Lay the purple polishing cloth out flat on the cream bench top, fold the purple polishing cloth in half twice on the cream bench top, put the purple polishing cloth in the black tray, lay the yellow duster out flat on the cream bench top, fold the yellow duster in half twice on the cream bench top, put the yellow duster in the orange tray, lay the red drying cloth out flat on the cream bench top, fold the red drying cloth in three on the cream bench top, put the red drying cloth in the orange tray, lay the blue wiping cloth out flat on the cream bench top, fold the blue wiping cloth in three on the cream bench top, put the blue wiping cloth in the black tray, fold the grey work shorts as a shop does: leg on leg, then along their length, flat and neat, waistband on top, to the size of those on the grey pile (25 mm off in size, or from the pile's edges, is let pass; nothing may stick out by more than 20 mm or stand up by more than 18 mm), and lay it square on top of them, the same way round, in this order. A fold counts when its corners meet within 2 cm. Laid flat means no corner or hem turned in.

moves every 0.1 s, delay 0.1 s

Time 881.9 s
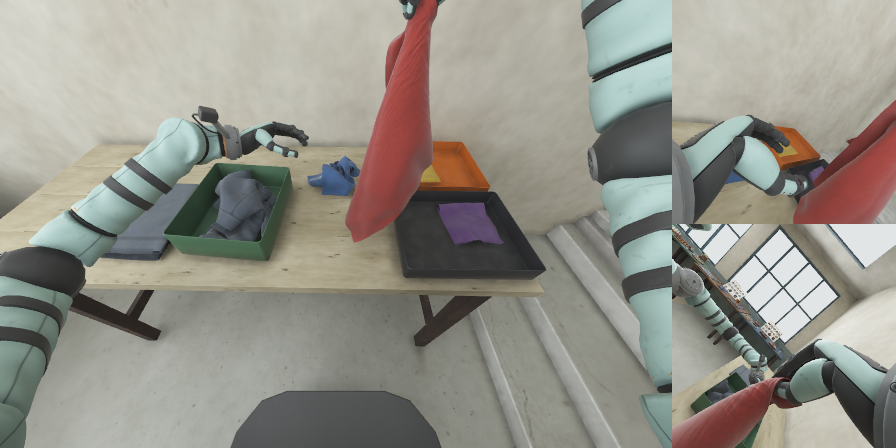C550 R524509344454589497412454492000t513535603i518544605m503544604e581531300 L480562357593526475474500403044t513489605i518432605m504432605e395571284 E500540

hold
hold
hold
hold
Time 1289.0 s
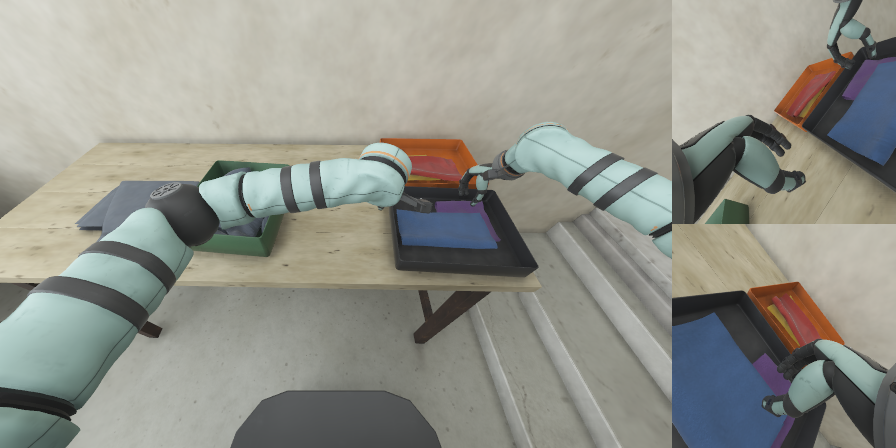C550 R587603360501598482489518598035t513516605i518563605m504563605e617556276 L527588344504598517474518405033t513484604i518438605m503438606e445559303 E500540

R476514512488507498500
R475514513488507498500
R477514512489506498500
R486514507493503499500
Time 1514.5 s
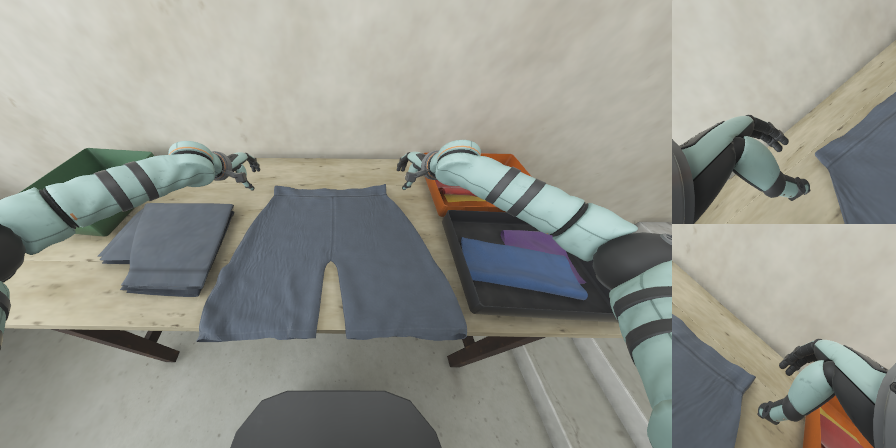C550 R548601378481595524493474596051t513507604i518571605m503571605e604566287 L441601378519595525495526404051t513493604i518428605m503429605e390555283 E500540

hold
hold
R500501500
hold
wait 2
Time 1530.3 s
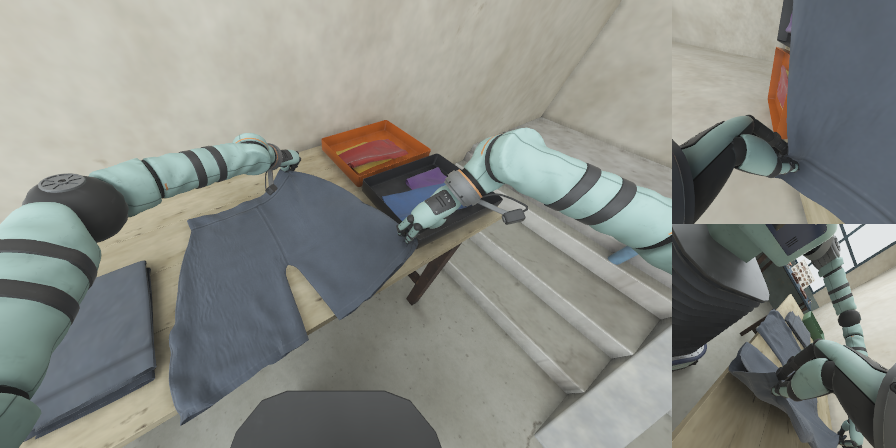C550 R535588316481597513410488458000t510534605i518542605m501542607e618558275 L463604393476582551420513442000t512468606i519457606m503459607e415553299 E500540

R482478487501500499500e495484508 L488487492t503475489i498515493m501510494
R481479486501500499500 L488488492501501498500t504473488i500517492
R479480486501501498500 L488489491501501498500
R478482486501501498500 L487490491501502498500
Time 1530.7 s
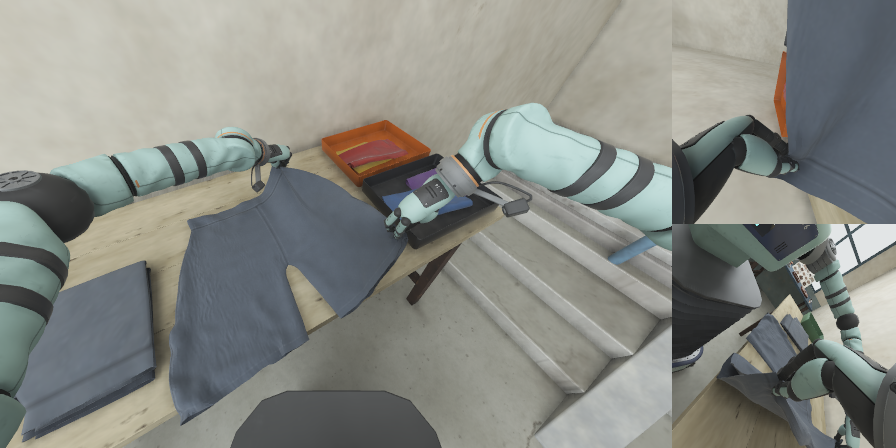C550 R527578311484598514409492459000t509534605i516543605m501542607e615551279 L458599390480582553419517444000t512468606i519457606m503460606e408550296 E500540

R477483485501500499500 L487490491
R476485485501500499500 L487492491500501498500
R476486485502500498500 L487492491501501498500
R476487484 L486492490501502498500
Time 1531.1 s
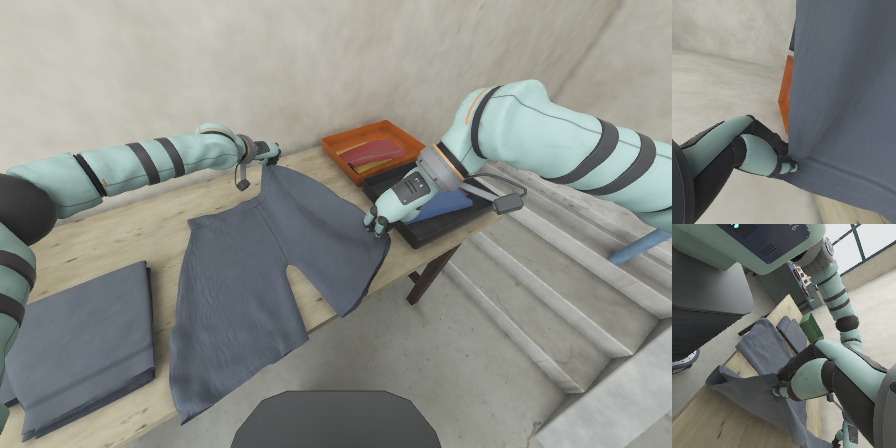C550 R517570305487598516409495459000t509534605i516543605m501542607e610546285 L452594387483582554418519446000t512468606i518457606m503460606e401547292 E500540

R475488484501501499500 L485493490501502498500t503476490i498515493m502509495
R475490484501501499500 L485494490501501498500t503474488i498517492m502510494
R476492484501500499500 L486495490t503477490i498515493m502508495
R480494486501500499500 L489496491500501499500t504475489i499516493m503509495
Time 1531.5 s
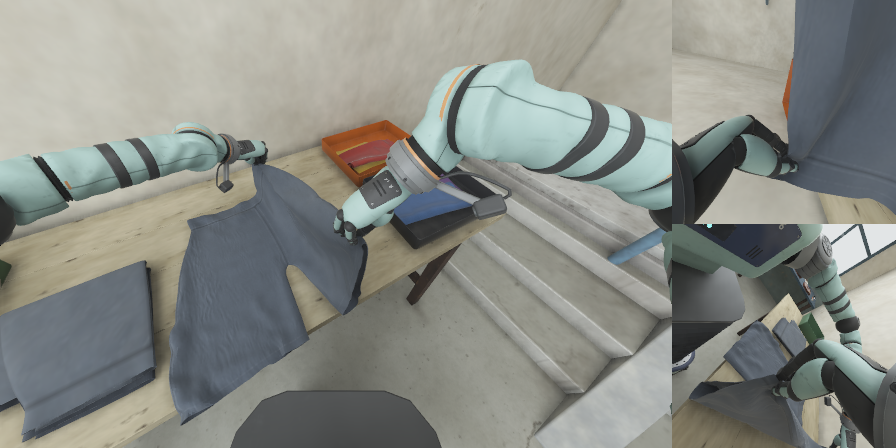C550 R506565298490598518408498460000t509534605i516543605m501542607e601540291 L446591383487582556418523448000t512468605i517457606m502460606e394545287 E500540

R486496490501500499500 L492497494500501499500t503477490i499515493m502508495
R493498495 L496499497t502483494i499511496m502506497
Lt502485495i500509496m502505497
R501500499
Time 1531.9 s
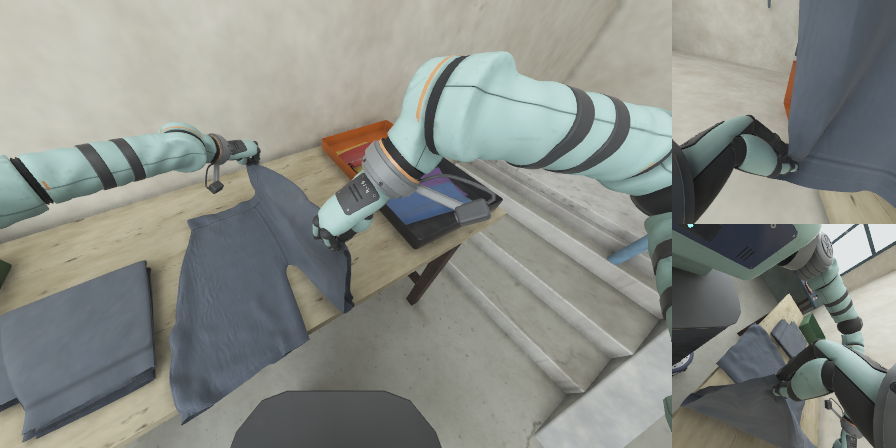C550 R500564295492598519408500460000t509534605i516543605m501542607e595537294 L443590381488582556418524448000t512468606i518457606m503460607e391543285 E500540

Lm501506497
L500500498
hold
hold
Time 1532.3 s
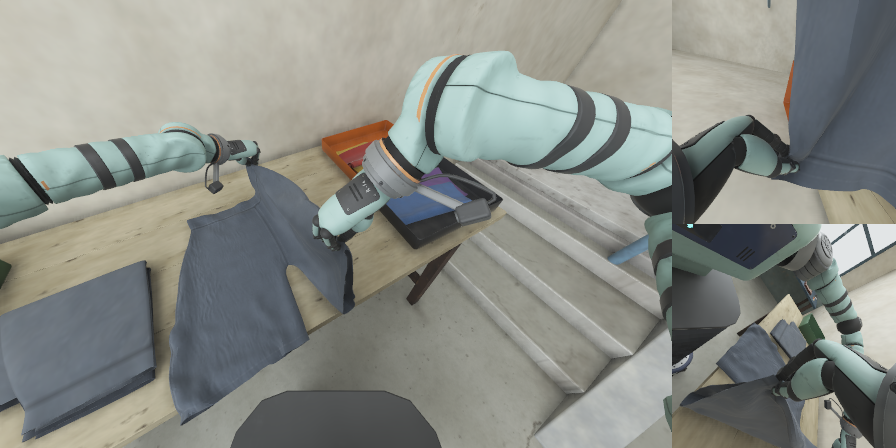C550 R500563295491598519408500460000t509534605i516543605m501542607e595537294 L443590381488582556418523448000t513469606i519458605m504460607e391543285 E500540

hold
hold
hold
hold
hold
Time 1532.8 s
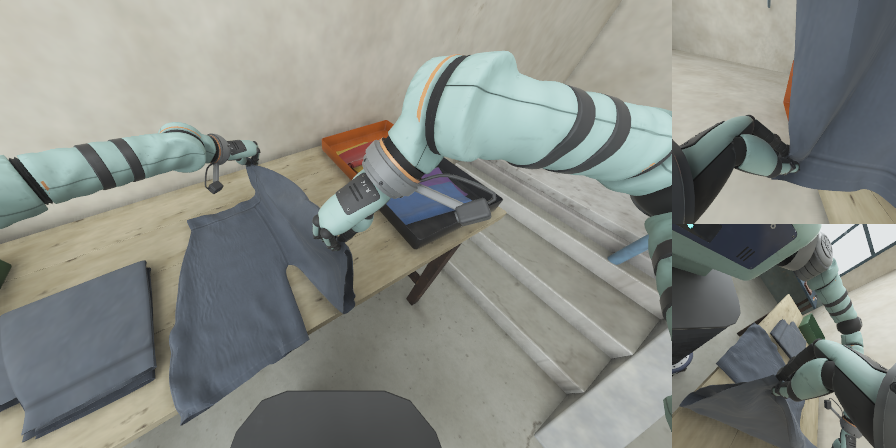C550 R500564295491598519408500460000t509534605i516543605m501542607e595537294 L443590381488582556418523448000t513469606i519458605m504460607e391543284 E500540

hold
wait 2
B499502500
B494510500
B487522499
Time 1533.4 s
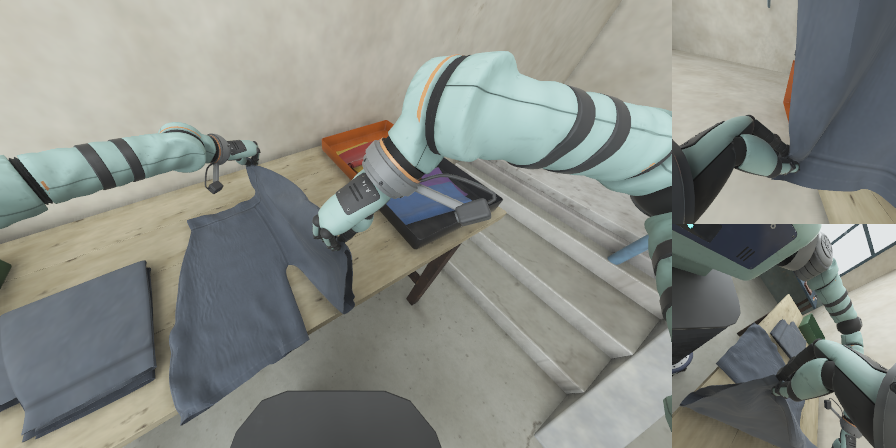C550 R500564295491598519408500460000t509534605i516543605m501542607e595537294 L442590381488582556418523448000t513469606i519458605m504460607e390543284 E500540

L496499496501500499500 B480533499
B477537500
B480534500
B487523500
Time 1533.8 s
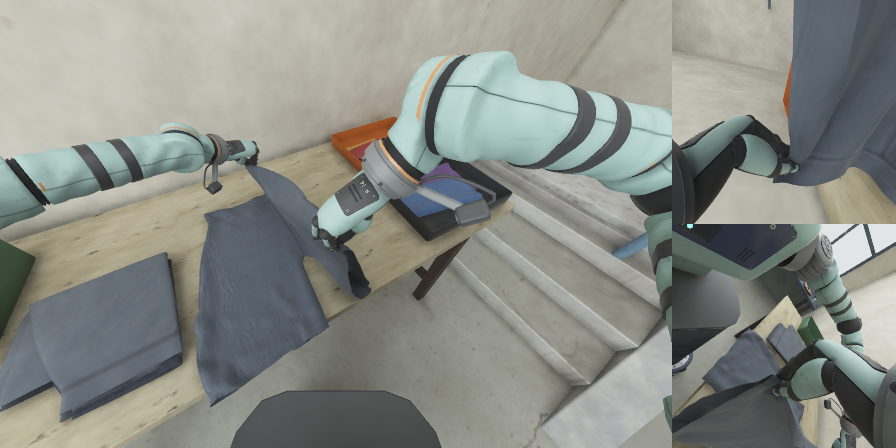C550 R500563295491598519408500460000t509534605i516543605m501542607e595537295 L442590381488582557418524448000t513469606i519458605m504460607e390543284 E500540

hold
hold
hold
hold
